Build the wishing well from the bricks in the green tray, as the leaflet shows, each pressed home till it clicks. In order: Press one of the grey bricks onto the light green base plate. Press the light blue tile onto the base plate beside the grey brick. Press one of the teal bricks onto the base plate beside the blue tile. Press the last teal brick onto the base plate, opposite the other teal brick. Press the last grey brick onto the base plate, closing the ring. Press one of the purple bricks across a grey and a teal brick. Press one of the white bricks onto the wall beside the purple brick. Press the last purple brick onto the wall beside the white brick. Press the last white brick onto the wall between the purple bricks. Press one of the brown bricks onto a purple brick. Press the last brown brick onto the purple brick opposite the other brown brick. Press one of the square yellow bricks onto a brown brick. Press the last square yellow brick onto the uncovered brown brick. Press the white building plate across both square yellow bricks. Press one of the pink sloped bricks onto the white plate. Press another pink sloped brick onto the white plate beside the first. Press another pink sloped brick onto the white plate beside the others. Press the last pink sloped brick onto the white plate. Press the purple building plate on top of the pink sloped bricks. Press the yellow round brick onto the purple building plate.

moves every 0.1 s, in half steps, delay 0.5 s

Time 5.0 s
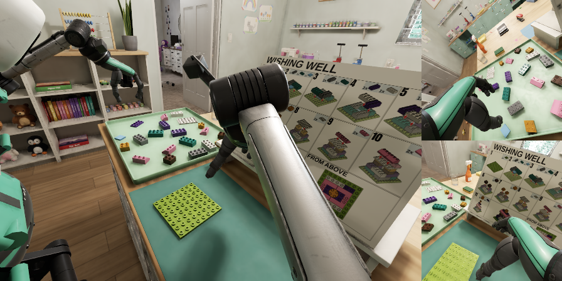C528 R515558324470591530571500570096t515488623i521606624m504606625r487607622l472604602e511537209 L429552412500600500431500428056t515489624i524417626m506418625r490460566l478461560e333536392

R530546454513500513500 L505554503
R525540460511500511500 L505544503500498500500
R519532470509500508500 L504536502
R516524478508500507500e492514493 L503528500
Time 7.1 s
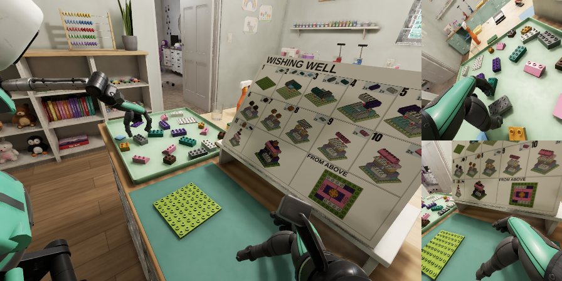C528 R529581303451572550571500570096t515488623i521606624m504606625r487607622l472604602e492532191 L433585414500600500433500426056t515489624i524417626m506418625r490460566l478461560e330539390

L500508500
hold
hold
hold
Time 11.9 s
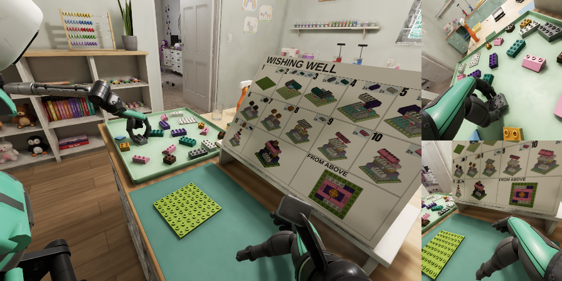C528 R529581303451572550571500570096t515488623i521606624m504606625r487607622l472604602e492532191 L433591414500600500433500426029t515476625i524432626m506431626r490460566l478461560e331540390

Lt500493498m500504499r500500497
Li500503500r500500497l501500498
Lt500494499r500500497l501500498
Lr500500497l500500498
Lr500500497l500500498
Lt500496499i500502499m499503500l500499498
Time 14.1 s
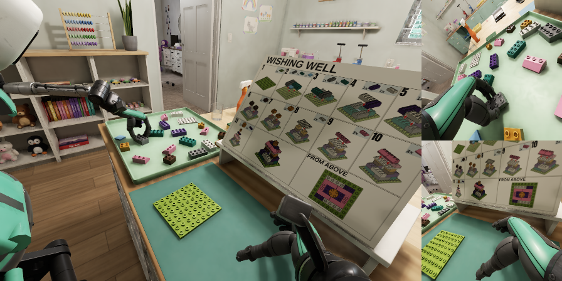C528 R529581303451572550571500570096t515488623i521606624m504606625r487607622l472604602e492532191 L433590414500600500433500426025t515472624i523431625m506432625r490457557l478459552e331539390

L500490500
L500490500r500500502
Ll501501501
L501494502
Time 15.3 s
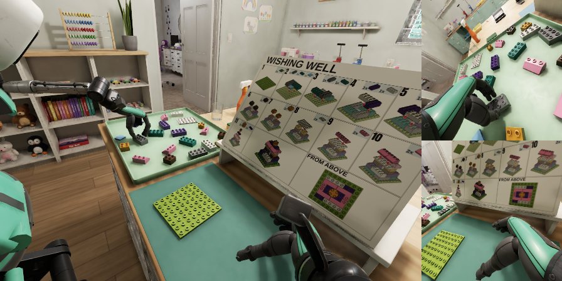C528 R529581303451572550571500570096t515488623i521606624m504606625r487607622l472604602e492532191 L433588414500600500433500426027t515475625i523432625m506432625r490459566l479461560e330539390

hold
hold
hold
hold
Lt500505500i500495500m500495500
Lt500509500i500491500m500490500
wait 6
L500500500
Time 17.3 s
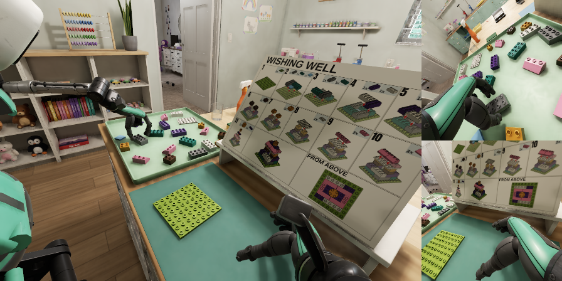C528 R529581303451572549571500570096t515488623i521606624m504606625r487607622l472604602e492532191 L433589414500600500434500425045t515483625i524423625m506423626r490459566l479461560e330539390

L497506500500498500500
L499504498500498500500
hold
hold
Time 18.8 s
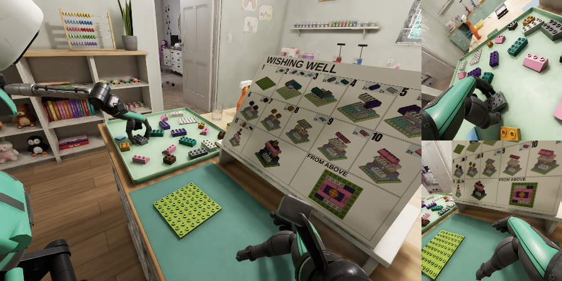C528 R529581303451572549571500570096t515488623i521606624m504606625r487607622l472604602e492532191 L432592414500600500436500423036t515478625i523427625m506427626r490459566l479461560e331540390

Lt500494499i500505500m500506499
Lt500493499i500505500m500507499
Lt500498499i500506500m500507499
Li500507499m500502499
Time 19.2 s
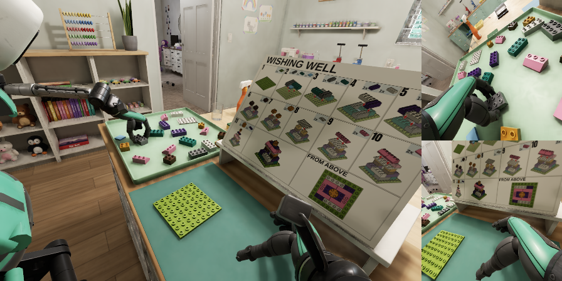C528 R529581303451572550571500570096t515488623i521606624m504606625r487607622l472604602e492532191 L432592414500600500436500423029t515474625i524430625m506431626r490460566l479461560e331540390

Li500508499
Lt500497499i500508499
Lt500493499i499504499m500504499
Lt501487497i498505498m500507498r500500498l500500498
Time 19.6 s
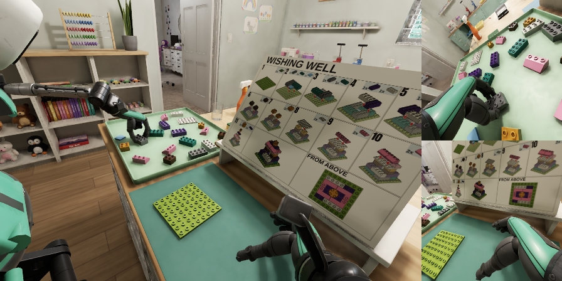C528 R529581303451572550571500570096t515488623i521606624m504606625r487607622l472604602e492532191 L432591414500600500437500423023t515473625i524434626m506435626r490460566l479461560e331540390

Lt502482496i498507497m500509497r500500497l501500497
hold
L497502500r500500497l501499497
L497496500r500500497
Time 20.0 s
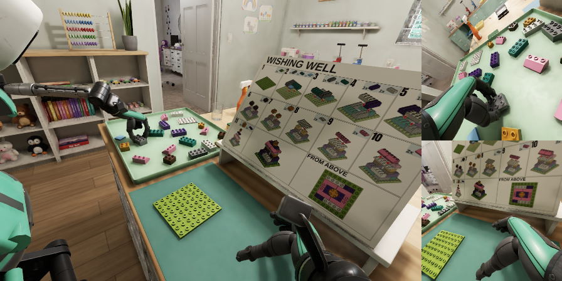C528 R529581303451572550571500570096t515488623i521606624m504606625r487607622l472604602e492532191 L432591414500600500437500423025t515476625i525438626m506435626r490460566l479461560e331540390

L500490500t501483496i499508498l500500498
L500486500t501484496r499500497l500500498
L500486500m499508497l500500498
L500486500r500499497l500499498
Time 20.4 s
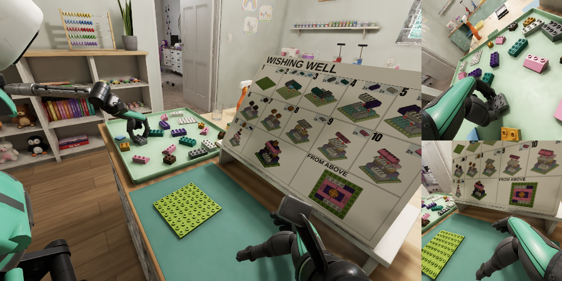C528 R529581303451572550571500570096t515488623i521606624m504606625r487607622l472604602e492532191 L432592414500600500436500423021t515474625i524438625m506437625r491460563l479461557e331540390

L500488500
L500492500
Lm500508497r500499498l500499498
hold
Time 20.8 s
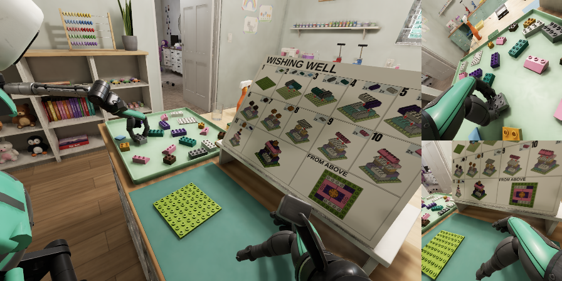C528 R529581303451572549571500570096t515488623i521606624m504606625r487607622l472604602e492532191 L432590414500600500436500423020t515473625i524438626m506437625r490460560l479460554e331540390

hold
L500492500t502482495i498510497m500509497r499499500
L499480498t503475491i498513495m499513494
L499464498t503474491
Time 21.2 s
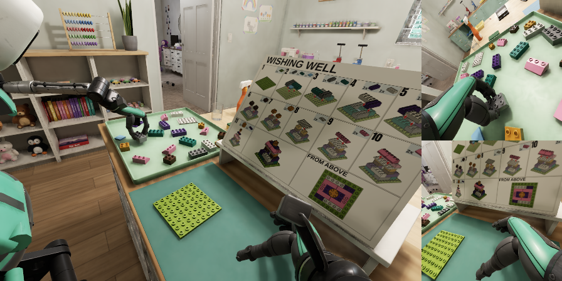C528 R529581303451572550571500570096t515488623i521606624m504606625r487607622l472604602e492532191 L432588414500600500436500423020t515473625i524438626m506437625r490459557l479459552e331539390

L502454496500502500500t503473491i498514495m499514494
L512456483500512500500
L522466470500522500500
L532482457500528500500
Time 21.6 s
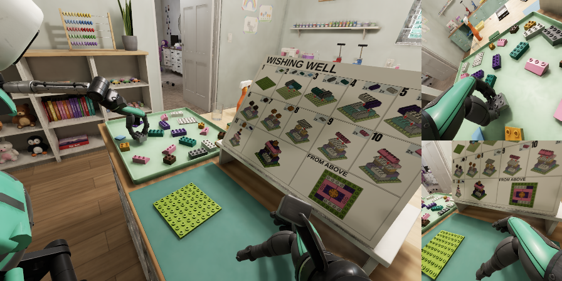C528 R529581303451572549571500570096t515488623i521606624m504606625r487607622l472604602e492532191 L432587414500600500436500423020t515473625i524438626m507437626r490458556l478458551e331539390

L537494450500532500500
L539500446500536500500
L539500446500536500500
L538498448500536500500
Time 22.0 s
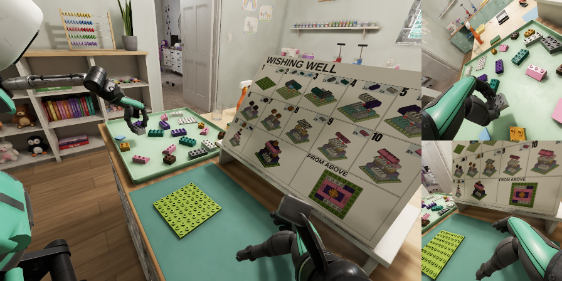C528 R529581303451572550571500570096t515488623i521606624m504606625r487607622l472604602e492532191 L434578411500600500432500427020t515473625i524439625m506437625r490457556l478458551e332539391

L538498448500536500500
L539498449499534498500
L538500448497534500500e541514516
L538500448500536500500
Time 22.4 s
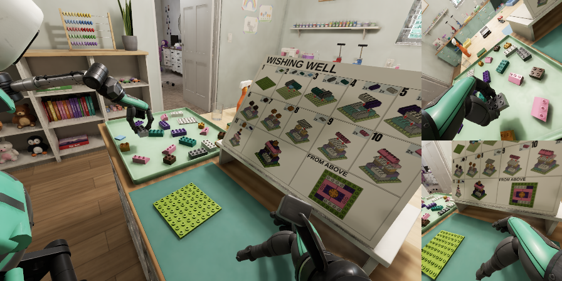C528 R529581303451572549571500570096t515488623i521606624m504606625r487607622l472604602e492532191 L441576402500600500418500443020t515473625i524439625m506437625r490457556l478458551e336542393

L538498448500536500500
L539498446499534498500
L541498448499534498500
L539498449500536500500
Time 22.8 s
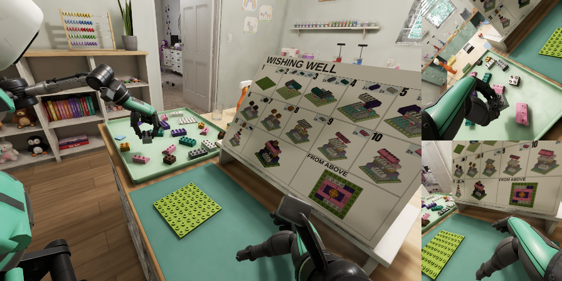C528 R529581303451572549571500570096t515488623i521606624m504606625r487607622l472604602e492532191 L450576390500600500405500469020t515473625i524439625m506437625r490457556l478458551e346547398

L538500448500536500500
L538500448499534498500
L538498448499534498500
L537498446500536500500
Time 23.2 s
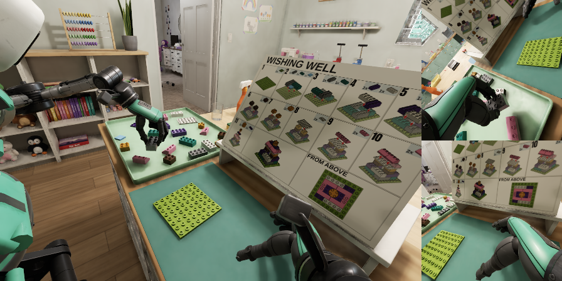C528 R529581303451572549571500570096t515488623i521606624m504606625r487607622l472604602e492532191 L459576378500600500400500495020t515473625i524439625m506437625r490457556l478458551e358551401

L537498446500536500500e562506498
L538498448499534498500e562504495
L539498449499534498500e564506491
L541500448500536500500e567506488
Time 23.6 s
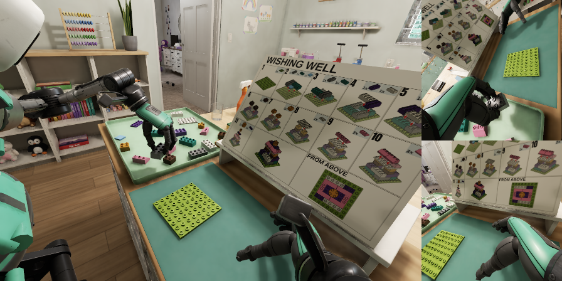C528 R529581303451572549571500570096t515488623i521606624m504606625r487607622l472604602e492532191 L467576367500600500402500521020t515473625i524439625m506437625r490457556l478458551e371555402

L539500446500536500500
L538502448499534498500
L536506452499530498500
L524520466500522500500
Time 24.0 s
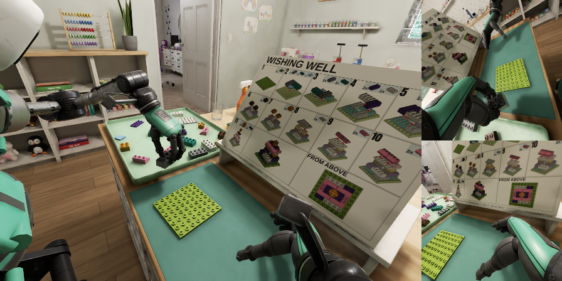C528 R529581303451572550571500570096t515488623i521606624m504606625r487607622l472604602e492532191 L474576357500600500410500543020t515473625i524439625m506437625r490457556l478458551e381556401

L514534482500514500500
L505540493
L500540497500502497500
L499530498
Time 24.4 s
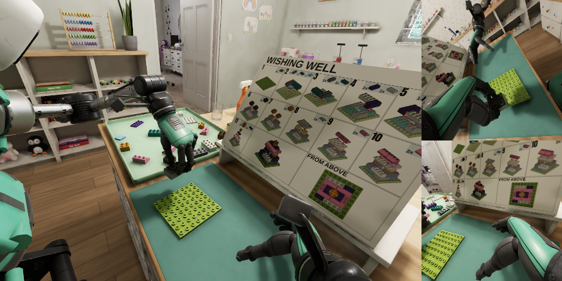C528 R529582303451572549571500570096t515488623i521606624m504606625r487607622l472604602e492532191 L483576346499600500424500565020t515473625i524439625m506437626r490457556l478458551e396557398

L499518498
hold
hold
hold
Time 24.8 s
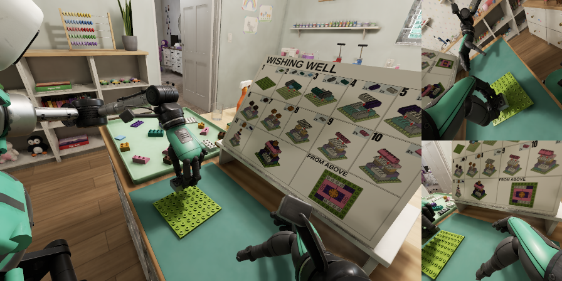C528 R529581303451572549571500570096t515488623i521606624m504606625r487607622l472604602e492532191 L487582341499600500433499574020t515473625i524439625m506437626r490457556l478458551e401560395

hold
L500502500
L500504500497498500500
L502506499496496498500
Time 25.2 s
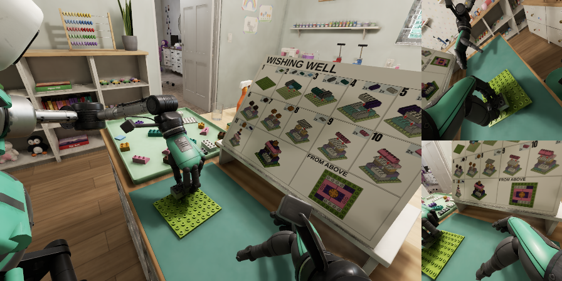C528 R529581303451572550571500570096t515488623i521606624m504606625r487607622l472604602e492532191 L486587341500600500433500574020t515473625i524439625m506437626r490457556l478458551e400562395

L503506500496496495500
L503506500496496495500
L500506500495498497500
L499504498496498498500
L500502497498498497500t504473490m499515493
hold
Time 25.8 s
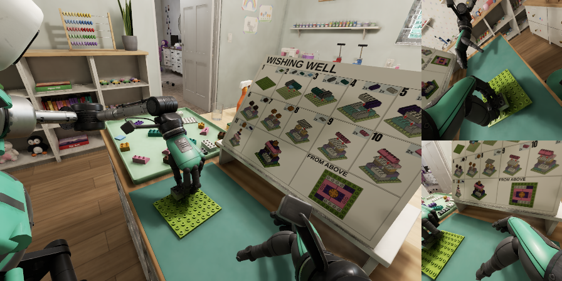C528 R529581303451572549571500570096t515488623i521606624m504606625r487607622l472604602e492532191 L487588340501600498432502573020t515473625i524439625m506437626r490457556l478458551e399564395

hold
hold
hold
L500502500
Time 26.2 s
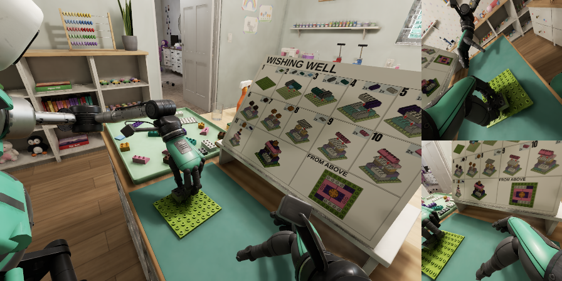C528 R529581303451572549571500570096t515488623i521606624m504606625r487607622l472604602e492532191 L487589340504600496430506571020t515473625i524439625m506437625r490457556l478458551e397565395

L500504500
L498504501
L498504501501502502500
L500506500
L500506500
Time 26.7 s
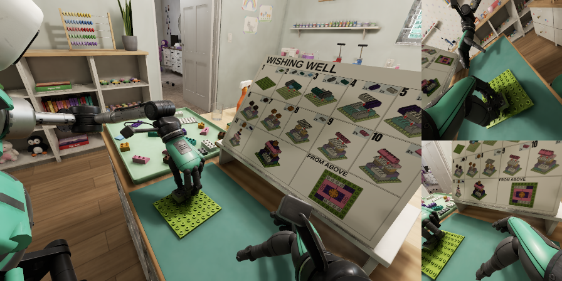C528 R529581303451572549571500570096t515488623i521606624m504606625r487607622l472604602e492532191 L487589340504600495430507571019t515472624i524438625m506437625r490457556l478458551e397565395

L500500500
hold
hold
hold
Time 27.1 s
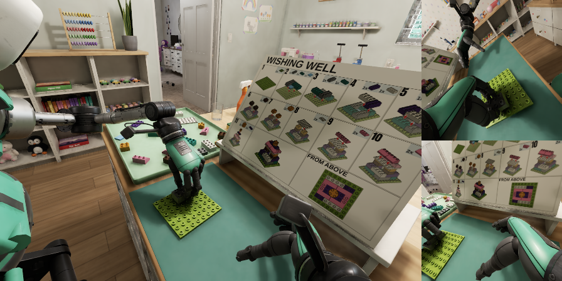C528 R528581303451572550571500570096t515488623i521606624m504606625r487607622l472604602e492532191 L487590340504600496431506572019t515472624i524438625m506437625r490457556l478458551e397566395

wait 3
L500504500
L500510500
L500514500
L500516500
L500516500
L500518500
hold
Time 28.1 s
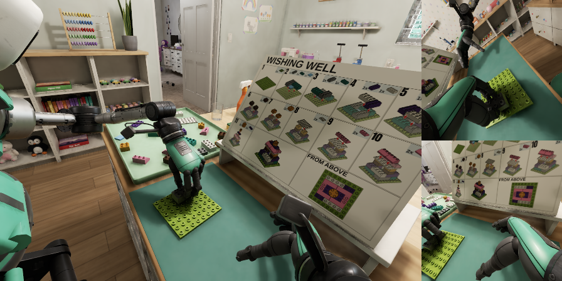C528 R529581303451572550571500570096t515488623i521606624m504606625r487607622l472604602e492532191 L487590340504600496431506572019t515472624i524439625m506437625r490457556l478458551e397566395

L500518500t503472491m500513495
hold
L500520500
hold
hold
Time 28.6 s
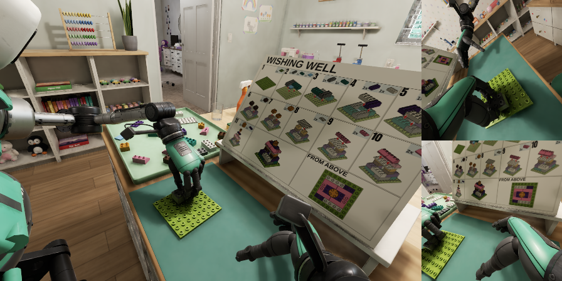C528 R528581303451572550571500570096t515488623i521606624m504606625r487607622l472604602e492532191 L487591340504600496431506572019t515473624i524439625m506438625r490457556l478458551e397566395

L501500502500500500500
hold
hold
hold
hold
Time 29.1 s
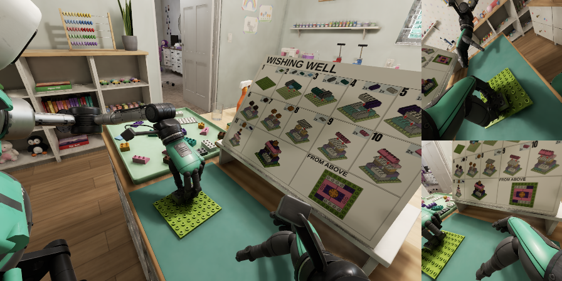C528 R528581303451572549571500570096t515488623i521606624m504606625r487607622l472604602e492532191 L487591340504600496431506572019t515473624i524439625m507438625r490457556l478458551e397566394

L500500500
hold
hold
hold
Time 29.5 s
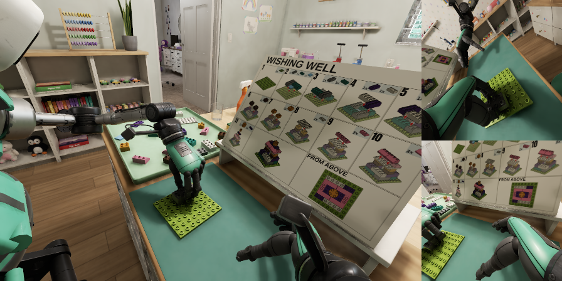C528 R529581303451572550571500570096t515488623i521606624m504606625r487607622l472604602e492532191 L487591340504600496431506572019t515472624i524439625m507437626r490457556l478458551e397566395

Lt501482495i498509497m499509496
Lt500496499i500502499m500502499
Lt500501500i500499500m500499500
Lt500501500i500499500m500498500
Lt500502500i500498500m500498500
Lt500503500i500498500m500497500
Lt500507500i500492500m500493500r500501502l500501501
Lt500513500i500488500m500488500r500501504l501503503
Lt500516500i499489500m499490499l500502505
Lt501515500r500501506
Lt501513500l500500502
Lr500501504l500499503
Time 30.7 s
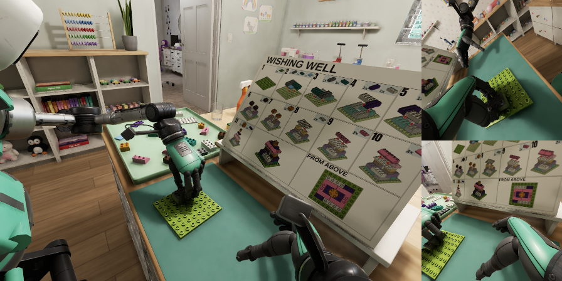C528 R529581303451572550571500570096t515488623i521606624m504606625r487607622l472604602e492532191 L487591340504600496431506572025t515474624i524435626m507434626r490457556l478458551e397566395

Lt500498500
Lt500493500r500500502l500500503
Lt499492500
L499502498
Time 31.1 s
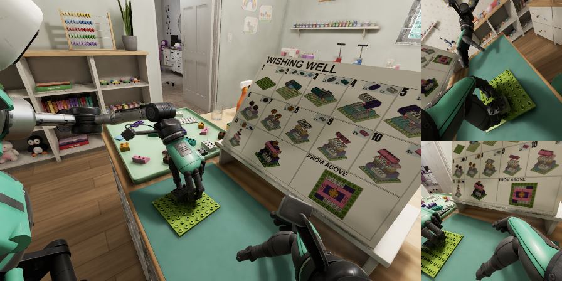C528 R529581303451572550571500570096t515488623i521606624m504606625r487607622l472604602e492532191 L487591340504600496431506572049t515488624i524423626m506423625r490459562l478461556e397566395

L499498498l501500501
L498482501t500497500
L492466506
L481460518501498502500
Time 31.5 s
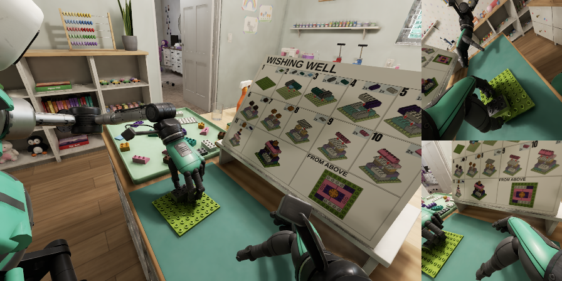C528 R529581303451572549571500570096t515488623i521606624m504606625r487607622l472604602e492532191 L487591340504600496431506572051t516489624i524423626m506423625r490460565l478460558e397566395

L468464530500494503500
L458472543501492502500
L451478551501492502500
L449480552502492503500
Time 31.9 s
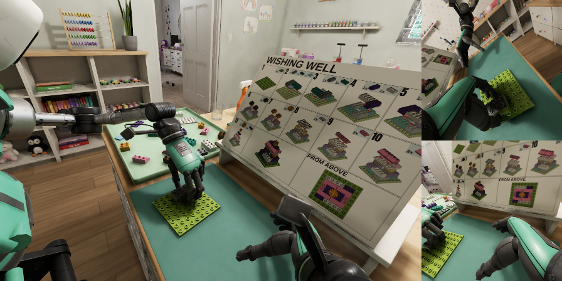C528 R529581303451572549571500570096t515488623i521606624m504606625r487607622l472604602e492532191 L487590340504600496431506572047t515485624i524423626m506423625r490459566l479461560e397566395

L448482551501492504500
L448482551501492504500
L448482553502492503500
L448482553502492503500
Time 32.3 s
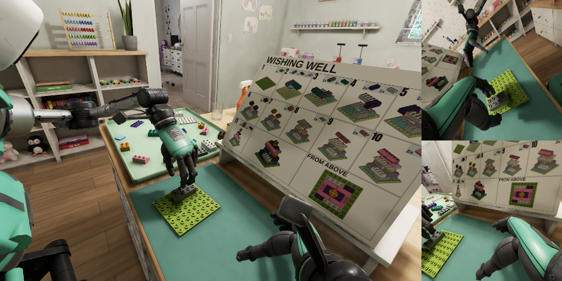C528 R529581303451572550571500570096t515488623i521606624m504606625r487607622l472604602e492532191 L480582348504600497427505569045t515483624i524423626m506423625r490459566l479461560e387562399

L451482551502494503500e440476504
L458484543500494503500e448476502
L466486537500494503500
L471490531
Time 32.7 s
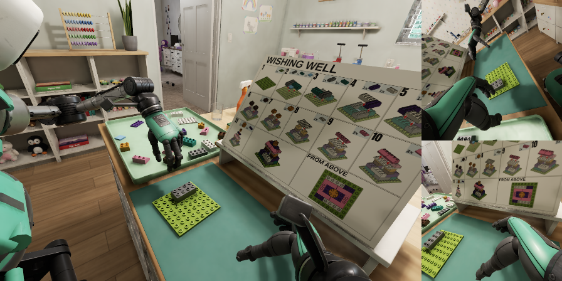C528 R529581303451571550571500570096t515488623i521606624m504606625r487607622l472604602e492532191 L468578359502600498423503564045t515483624i524423626m506423625r490459566l479461560e374559401

L477492523501498502500
L485496514501498502500
L492496509501498502500
hold
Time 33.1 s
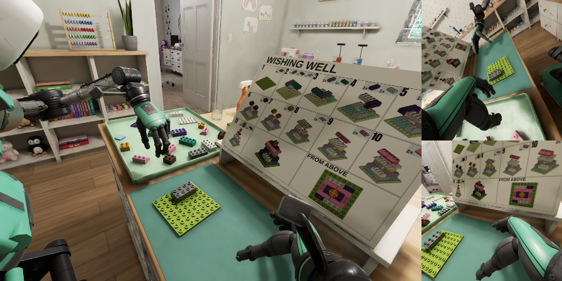C528 R529581303451572550571500570096t515488623i521606624m504606625r487607622l472604602e492532191 L459575368501600499420501560045t515483624i524423626m506423625r490459566l479461560e365555401

hold
hold
Lt500501500i500499500
Lt500505501i499494501m500507497
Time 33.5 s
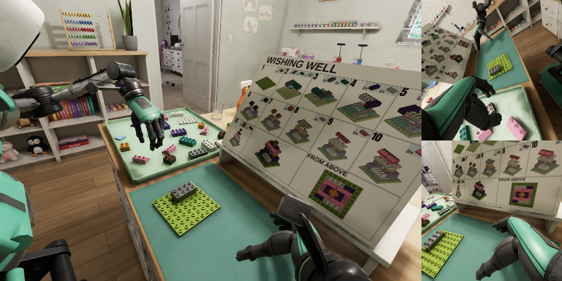C528 R529581303451572550571500570096t515488623i521606624m504606625r487607622l472604602e492532191 L454573374500600500419500558045t515483624i524423626m506423625r490459566l479461560e358553401

Lt500514501i497484501m499521485
Lt500523500i495477499m499532466
Lt500523498i494479497m500525458
Lt500516498i494487497m501512466
Lm501503485
